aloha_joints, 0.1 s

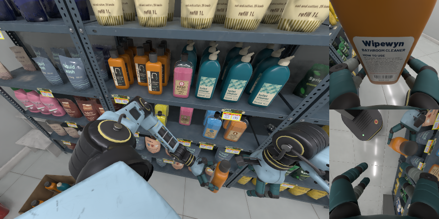R joints 80 10 -81 92 -100 98 -151, 420 37 1037, -1 -1 -100, 62 79 -1, 65, tips 19 -41 131, 19 41 131, -19 41 131, -19 -41 131. L joints 51 53 -111 88 -139 -30 -79, 427 115 828, 41 -85 -34, -90 -44 0, 71, tips 19 43 131, 19 -44 131, -19 -45 131, -19 43 131. Torso joints 780. Camera 101 71 1486, 41 61 -68, 83 -56 0
[0.894, 0.930, -1.941, 1.544, -2.423, -0.531, -1.387, 0.63, 0.019, 0.043, 0.131, 0.019, -0.044, 0.131, -0.019, -0.045, 0.131, -0.019, 0.043, 0.131, 1.393, 0.175, -1.412, 1.608, -1.742, 1.712, -2.637, 0.59, 0.019, -0.041, 0.131, 0.019, 0.041, 0.131, -0.019, 0.041, 0.131, -0.019, -0.041, 0.131, 0.780]

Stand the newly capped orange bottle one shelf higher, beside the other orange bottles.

[0.974, 0.893, -2.030, 1.510, -2.524, -0.584, -1.284, 0.50, 0.019, 0.007, 0.123, 0.019, 0.008, 0.114, -0.019, 0.009, 0.114, -0.019, -0.008, 0.114, 1.403, 0.007, -1.444, 1.441, -1.757, 1.674, -2.757, 0.59, 0.019, -0.041, 0.131, 0.019, 0.041, 0.131, -0.019, 0.041, 0.131, -0.019, -0.042, 0.131, 0.780]
